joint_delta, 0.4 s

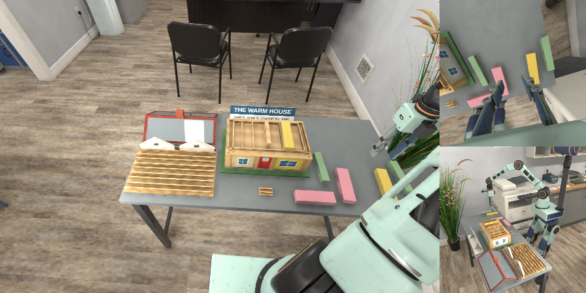R joints 52 43 17 82 -14 57 -29, 461 -380 171, 0 0 -100, -6 -100 0, 49. Torso joints 404. Base. Camera -4 141 729, 63 5 -78, 7 -100 0

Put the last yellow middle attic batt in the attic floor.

R547573483415498510437502 B500500500
